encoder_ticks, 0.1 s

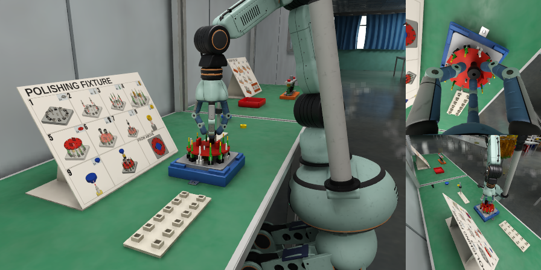R joints -50 -4 118 -12 59 -117, 241 262 113, 0 -1 -100, -99 13 0, 32, tips 0 -24 147, 21 12 147, -21 12 147. Torso joints 102. Base. Camera -66 1028 347, 38 -88 -29, -92 -40 0
1475,2001,3389,1915,2719,721,32,0,-24,147,21,12,147,-21,12,147,102,0,0,2048

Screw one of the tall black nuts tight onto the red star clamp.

1475,1999,3391,1914,2716,435,21,0,-18,147,16,10,147,-16,10,147,102,0,0,2048
